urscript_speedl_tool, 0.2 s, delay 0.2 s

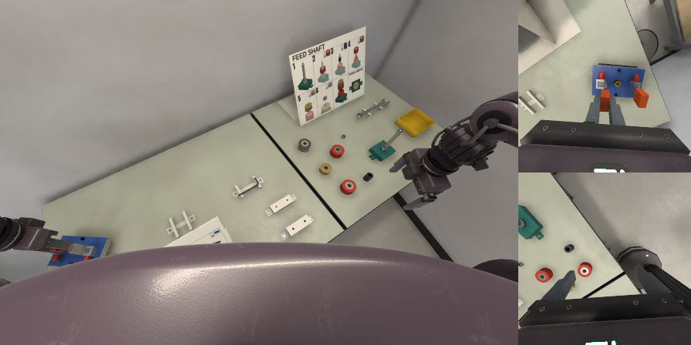R 418 534 246, 0 100 0, 1 0 -100, 110. L -547 573 91, 0 100 1, -100 0 6, 14. Base. Camera 727, 0 88 48, 100 0 0

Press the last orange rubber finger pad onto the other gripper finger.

speedl(in_tool([0.000, 0.000, 0.000, 0.00, 0.00, 0.00]), a=5) # right
rq_move(0) # right
speedl(in_tool([0.000, 0.005, 0.042, 0.00, 0.00, 0.00]), a=5) # left
rq_move(254) # left
set_base([0.000, 0.000, 0.00])
